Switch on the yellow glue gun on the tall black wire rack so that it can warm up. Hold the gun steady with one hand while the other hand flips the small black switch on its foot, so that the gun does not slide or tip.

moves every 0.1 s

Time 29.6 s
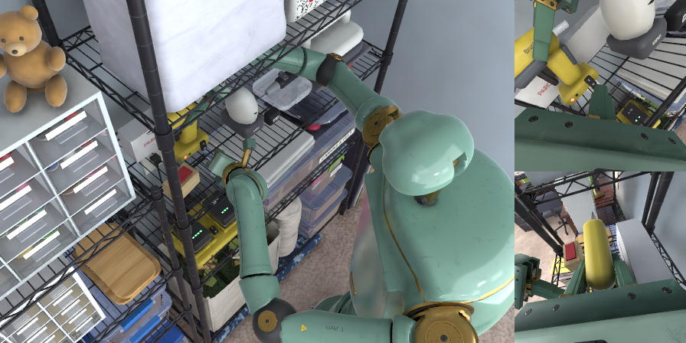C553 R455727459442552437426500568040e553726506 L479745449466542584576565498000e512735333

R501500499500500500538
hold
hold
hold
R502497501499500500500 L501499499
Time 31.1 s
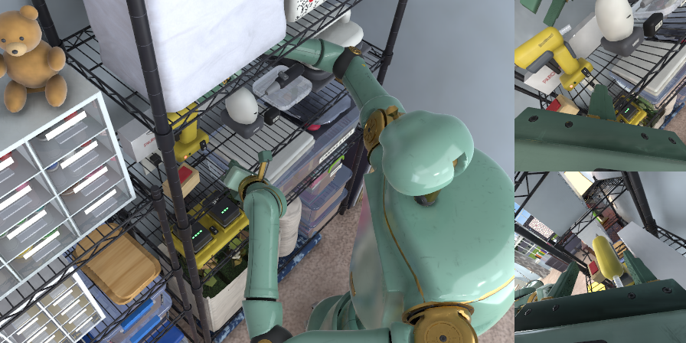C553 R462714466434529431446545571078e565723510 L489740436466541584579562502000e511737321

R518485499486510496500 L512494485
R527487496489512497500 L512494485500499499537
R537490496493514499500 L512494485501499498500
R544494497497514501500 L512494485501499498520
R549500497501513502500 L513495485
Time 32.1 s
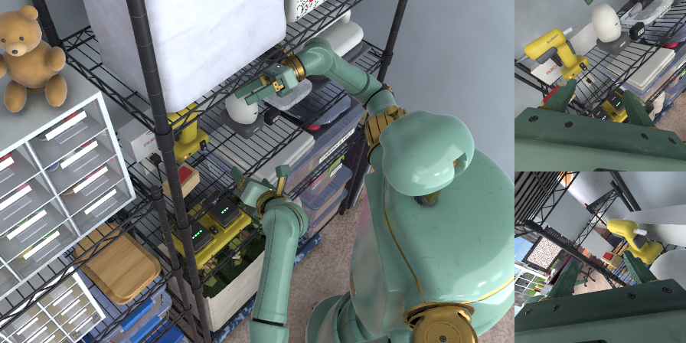C553 R493710461415521451468553579078e590748502 L499735424466541585581559504080e511738309

hold
R500499499500500500500
hold
hold
hold
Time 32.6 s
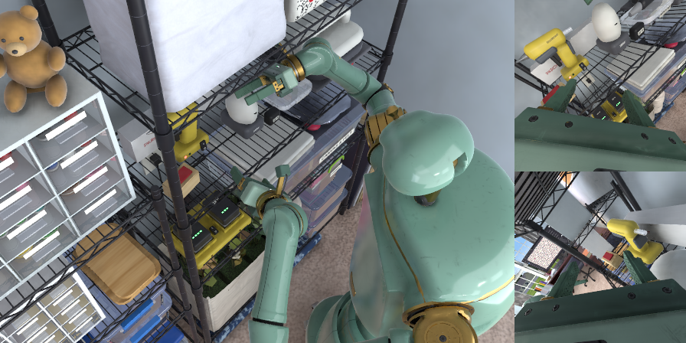C553 R493710461415521451468553578078e590747502 L499736424466541585581559504080e511738309

hold
hold
R501500500
hold
hold
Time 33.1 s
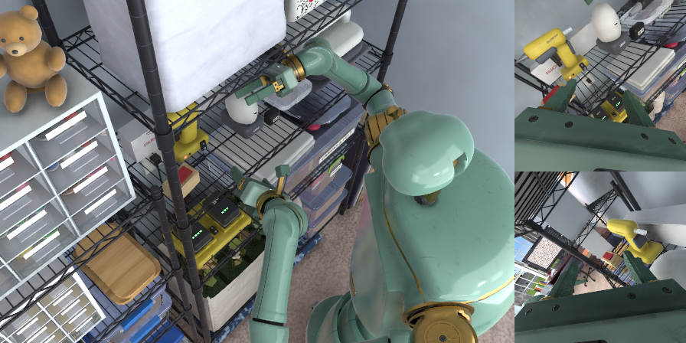C553 R493710461415521451468553578078e590748502 L499736424466541585581559504080e511738309

done
